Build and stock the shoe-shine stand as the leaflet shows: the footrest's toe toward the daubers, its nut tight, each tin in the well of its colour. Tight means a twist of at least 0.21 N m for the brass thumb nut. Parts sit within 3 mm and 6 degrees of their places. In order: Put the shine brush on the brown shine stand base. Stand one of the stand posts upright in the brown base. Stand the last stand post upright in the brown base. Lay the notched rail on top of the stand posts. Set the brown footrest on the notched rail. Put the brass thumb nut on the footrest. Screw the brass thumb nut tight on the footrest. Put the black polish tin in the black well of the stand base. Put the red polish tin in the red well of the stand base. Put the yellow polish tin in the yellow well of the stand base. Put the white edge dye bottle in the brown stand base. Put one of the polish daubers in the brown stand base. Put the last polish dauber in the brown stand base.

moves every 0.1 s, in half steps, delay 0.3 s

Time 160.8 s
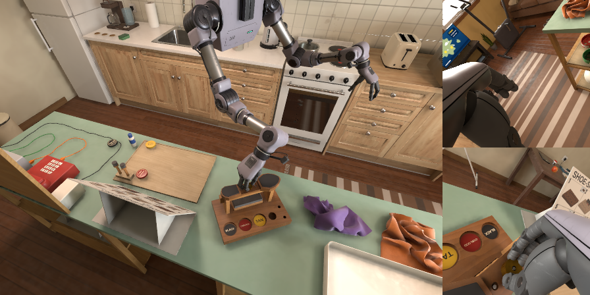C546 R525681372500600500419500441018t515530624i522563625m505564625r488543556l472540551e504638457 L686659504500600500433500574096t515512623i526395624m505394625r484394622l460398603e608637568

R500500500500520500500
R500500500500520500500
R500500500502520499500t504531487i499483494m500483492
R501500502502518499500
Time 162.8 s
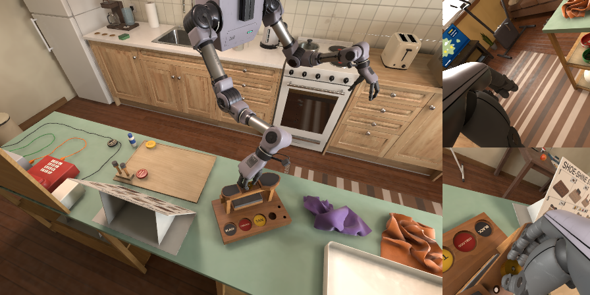C546 R525680373500600501420501440021t515528624i522564626m505564626r488543556l472540551e504638457 L686659505500600500433500574096t515512623i526395624m505394625r484394622l460398603e609637568

R500498500499384498500t500493500i501507500m500507500r500499505l500499504
R500498500499384498500t500493500i501507500m500506500r500499505l500499504
R499498498500382497500r500499505l500499504
R499498498500384497500i500501500r500499505l500499504
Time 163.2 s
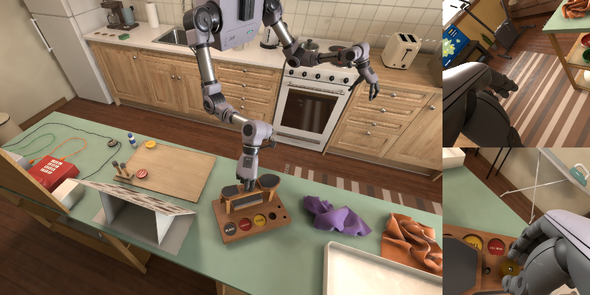C546 R525680372499600501500501400026t515527624i522567625m505568626r488542557l472540552e481648465 L686659504500600500433500574096t515512623i526395624m505394625r484394622l460398603e609637568

R499498498500384497500r500499504l500499503
R500498500500384497500r500499503l500499502
R499498498503382498500
R499504498503386498500
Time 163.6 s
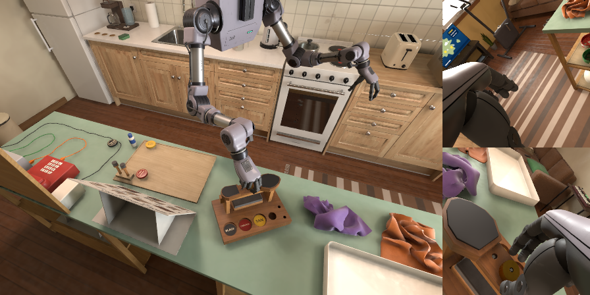C546 R525680372499600500567501425037t515521624i523573626m505572626r489541563l473539557e468645458 L686659504500600500433500574096t515512623i526395624m505394625r484394622l460398603e609637568

R499510498502392496500l500500501
R500508500502426496500
hold
hold
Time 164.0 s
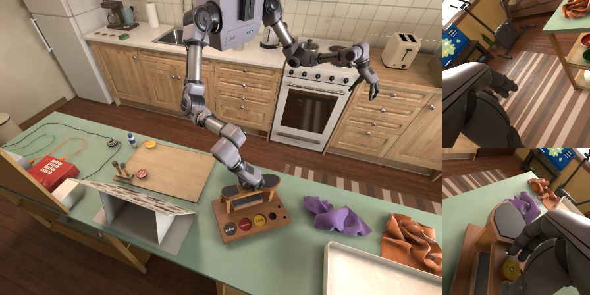C546 R525681372499600500600501507037t515521624i523572626m505572626r489540566l473538559e471632440 L686659504500600500433500574096t515512623i526395624m505394625r484394622l460398603e608637568

R500500500
R502500499500500500500t500502500i500498500m500498500
Rt500505500i499494500m500494500
Rt500508500i499491500m500491500
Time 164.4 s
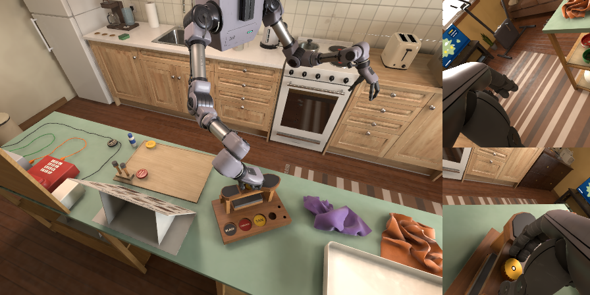C546 R525682372500600500596500529037t515521624i523572626m505572626r489540566l473538560e475629437 L686659504500600500433500574096t515512623i526395624m505394625r484394622l460398603e608637568

Rt500510500i499494500m500494500
Rt500504500i499494499m500494499
Rt501506498m500496498l500500499
Rt503521492i499487495m500490495r500500498l500500498
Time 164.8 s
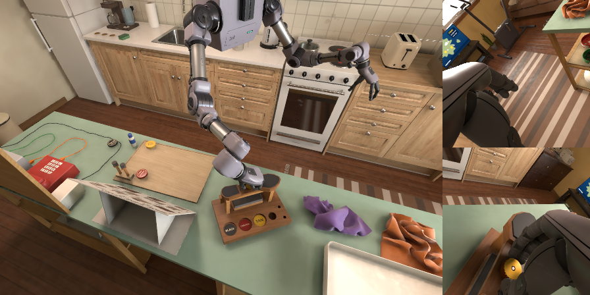C546 R525682372500600500596500530024t515527624i522565626m505565626r489540566l473538560e475629437 L686659504500600500433500574096t515512623i526395624m505394625r484394622l460398603e609637568

Rt504533486i499482493m500486493r500500497l500500497
R500498500500504500500t503527490i499486495m500489495r500500497
R500498500500530500500t504527490i499484495m500488495r500500497l500500498
R500498500500558500500r500500497l500500498
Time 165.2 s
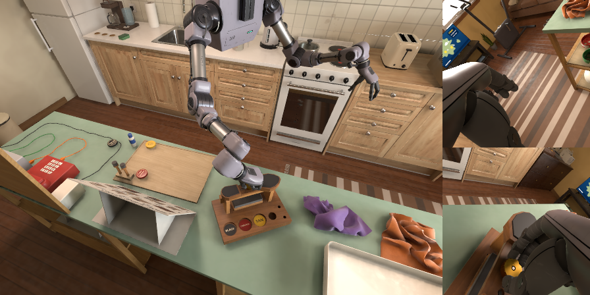C546 R525682372500600500596500529019t514529624i522564625m505562624r489540564l473538558e475629437 L686659504500600500433500574096t515512623i526395624m505394625r484394622l460398603e609637568

R498498501500574500500t505528489r500500497l500500498
R500498500498578501500t505530488i499483494m500487494r500500497l500500498
R503498500498578501500t505531487i499482493m500486494r500501497l500501498
R503500500499576498500l500501498
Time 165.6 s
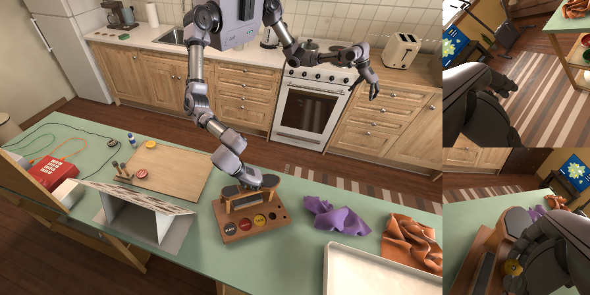C546 R525682372500600501600500496019t514529624i522563625m505562625r489540560l473538555e467635443 L686659504500600500433500574096t515512623i526395624m505394625r484394622l460398603e609637568

R500500500499578498500t506530488i499483494m500487494r500501498l500501498
R500500500498578501500t506528489m500487495r500501499l500501498
R503498500498578501500t506527490i499484495m500488495r500501499
R503498500498580501500t506526490i499485495m500489495r500501499l500501499
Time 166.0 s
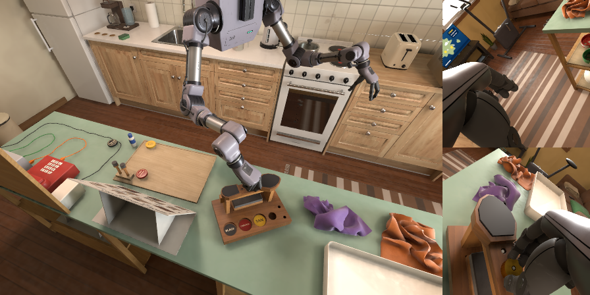C546 R525682372500600501586500450018t513529624i522563625m505562625r488541557l473539553e464640451 L686659504500600500433500574096t515512623i526395624m505394625r484394622l460398603e609637568

R500500500498578501500t505525491r500501499
R502500499500578503500t505524492i499486495m500490496
R502500499501578502500t505523492m500491496
R503498500500574503500
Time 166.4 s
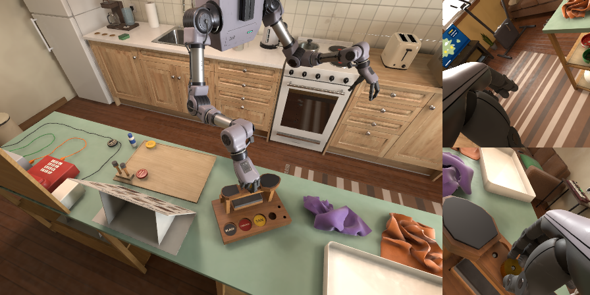C546 R525682372501600500541500409019t514529624i522563626m505562625r488543556l472540551e473647463 L686659504500600500433500574096t515512623i526395624m505394625r484394622l460398603e608637568

R501498502500556503500t505522492
R500500500500500500500t505523492
hold
hold
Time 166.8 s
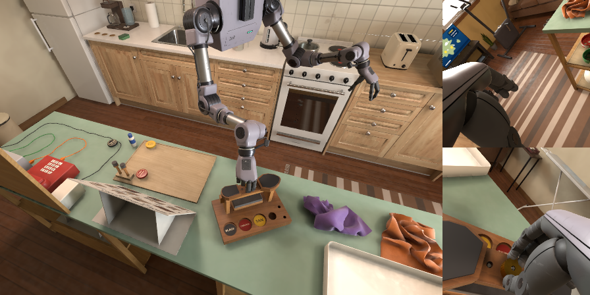C546 R525682372500600500492500400019t514529624i522563625m505562625r488543555l472540551e485648466 L686659504500600500433500574096t515512623i526395624m505394625r484394622l460398603e608637568

hold
hold
Rt503522493i499487496m500492497
Rt501511497i499493498m500496498
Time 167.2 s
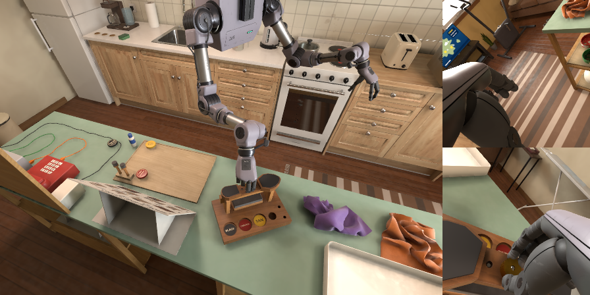C546 R525682372501600500502500400019t515529624i522564625m505561625r488543555l472540551e482648465 L686659504500600500433500574096t515512623i526395624m505394625r484394622l460398603e608637568

Rt500499500i500499500m500499500
Ri500501500m500501500
hold
Rt500500499i500501500m500501500
Rt500499500i500501500m500502500
Rt500495500i501506500m500506500r500500501l500500501
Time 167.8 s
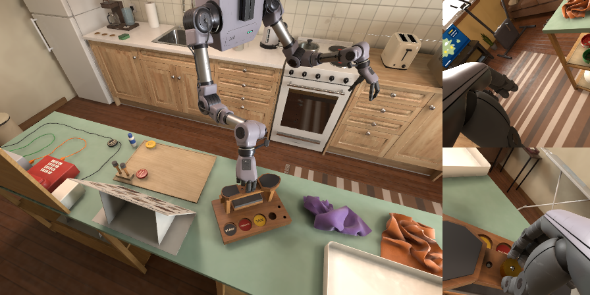C546 R525682372501600500502500400023t515527624i522565626m505563625r488543555l472540551e482648465 L686659504500600500433500574096t515512623i526395624m505394625r484394622l460398603e609637568

Rt500494501i501507500m500510500r500499505l500499504
Rt500496500l501498505
Rm500504500r500499505l501498506
Rm500500501r500499505
Rm500499500r500499505l500500503
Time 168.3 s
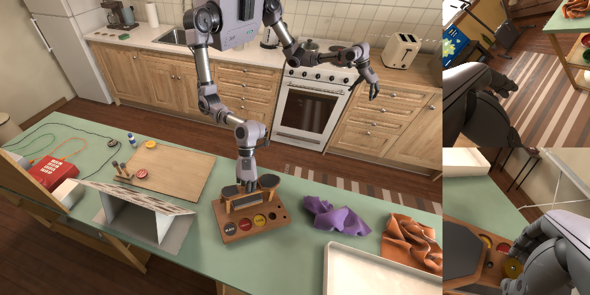C546 R525682372501600501502500400033t515523624i523571626m505569625r488542557l472540552e482648465 L686659504500600500433500574096t515512623i526395624m505394625r484394622l460398603e609637568

Rr500499503
Rr500499502l500500501
R500500500500500503500
hold
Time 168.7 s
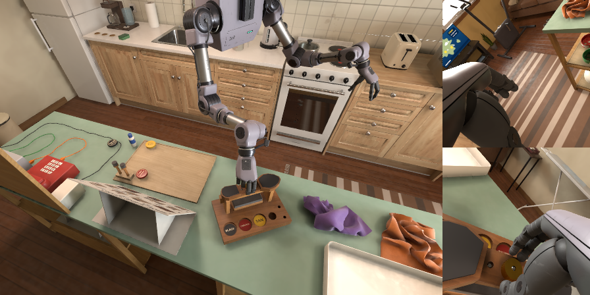C546 R525682372501600501502501400037t515521624i523573626m505572625r489541565l473538559e482648465 L686659504500600500433500574096t515512623i526395624m505394625r484394622l460398603e609637568

hold
Rt500501500i500496499m500498500
Rt500504500i499493499m500495500
Rt500508501i499490500m500492501
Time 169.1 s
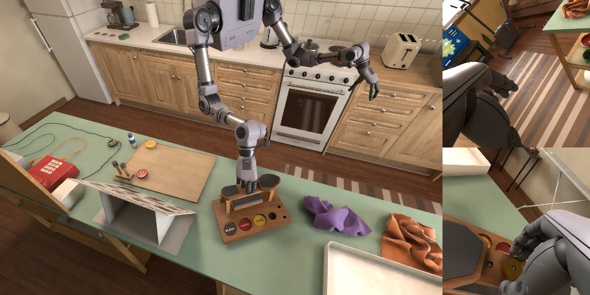C546 R525682372499600500502500400037t515521624i523573626m505572625r489540566l473538559e483648465 L686659504500600500433500574096t515512623i526395624m505394625r484394622l460398603e609637568

Rt500510500i499490500m500490500
Rt500509500i500496500m500495500
R500500500t500501499i500498499
Rt502517495i499490497m500492496r500500498l500500499
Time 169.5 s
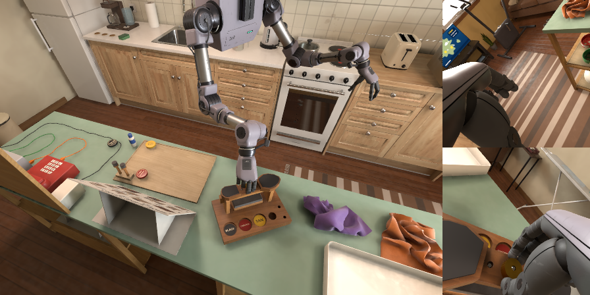C546 R525682372499600500502500400024t515527625i522565626m505566626r489540566l473538559e483648465 L686659504500600500433500574096t515512623i526395624m505394625r484394622l460398603e609637568

Rt504530488i499482494m500485493r500500497l500500497
Rr500500497
Rt504529489r500500497l500500498
Rr500500497l500500498
Rr500500497l500500498
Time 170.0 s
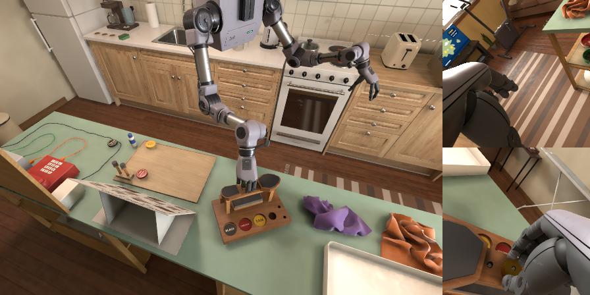C546 R525682372499600500502500400019t515529624i522564626m505562625r489540563l473538557e483648465 L686659504500600500433500574096t515512623i526395624m505394625r484394622l460398603e609637568

Rr500500497l500500498
hold
R500498500500502500500t503527490m500488495r500501497l500501498
R500498500500508500500
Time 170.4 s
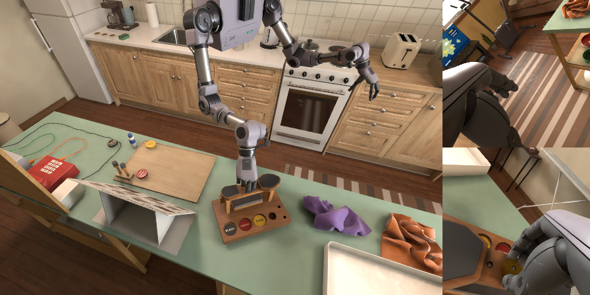C546 R525682372499600500502500400019t515529624i522564626m505562625r489540560l473538555e483648465 L686659504500600500433500574096t515512623i526395624m505394625r484394622l460398603e609637568

R502500499500516500500
R502500499500520500500i499484495r500501499l500501498
R500498500500520500500t505526491i499485495r500502499
R500498500500520500500l500501499
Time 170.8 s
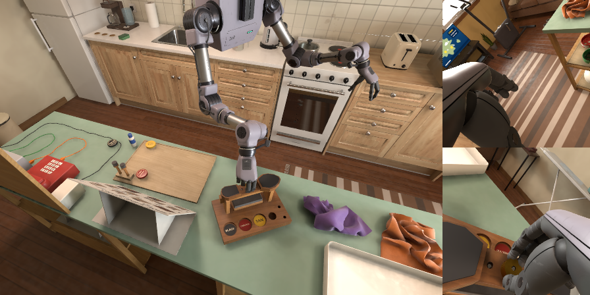C546 R525682372500600500496500400019t513529624i522563626m505562625r488541557l473539553e484647465 L686659504500600500433500574096t515512623i526395624m505394625r484394622l460398603e609637568

R500500500500522500500t507528489i499484494m500486494
R500500500500522500500t507531487i499483493m500485493
R500500500500520500500t508533486i498482493m500484492
R500498500500520500500
